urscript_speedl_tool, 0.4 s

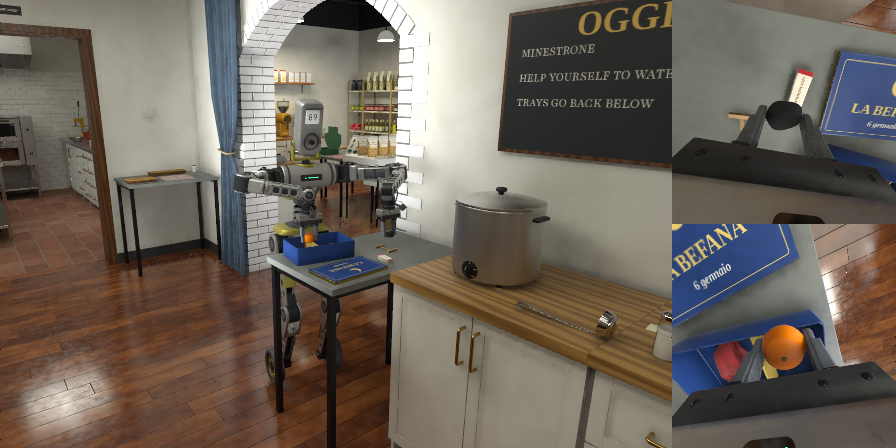R -119 621 2087, 0 100 -1, -89 0 -46, 52. L 249 616 2168, 4 100 -5, -84 1 -54, 47. Base. Camera 743, 0 25 97, 100 0 0

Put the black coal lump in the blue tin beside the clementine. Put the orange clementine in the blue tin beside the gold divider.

speedl(in_tool([-0.067, 0.017, 0.003, 0.00, 0.00, 0.00]), a=5) # right
rq_move(144) # right
speedl(in_tool([-0.075, 0.214, -0.013, -0.01, -0.01, 0.13]), a=5) # left
rq_move(156) # left
set_base([0.000, 0.000, 0.000])
